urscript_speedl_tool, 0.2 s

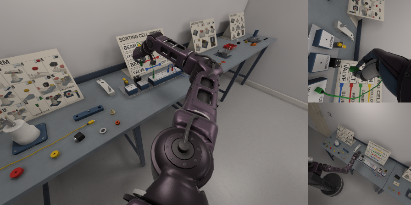R -79 305 660, 7 78 63, -99 0 12, 2, tips 13 28 104, 15 48 105, 6 37 53, -8 36 47, -19 35 43. Base. Head -68 44. Camera 493, 0 70 72, 100 0 0

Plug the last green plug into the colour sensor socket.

speedl(in_tool([0.140, -0.017, 0.128, 0.07, -0.60, 0.07]), a=5)
rq_move(255)
set_thumb([0.000, 0.000, 0.000])
set_index([0.000, 0.000, 0.000])
set_middle([0.000, 0.000, 0.000])
set_ring([0.000, 0.000, 0.000])
set_little([0.000, 0.000, 0.000])
set_base([0.000, 0.000, 0.00])
set_head([0.00, 0.00])
